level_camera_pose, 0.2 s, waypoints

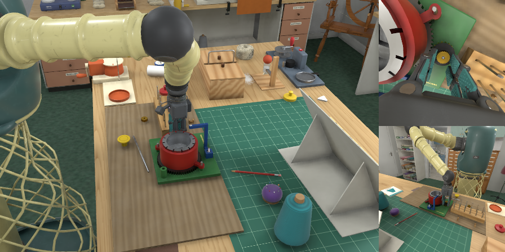R -41 853 1143, 0 100 0, -30 0 95, 32. Base. Camera 919, 0 58 81, 100 0 0
R490713536500600500470500595032 B500500500

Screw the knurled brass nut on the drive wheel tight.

R490713536500600500468500595039
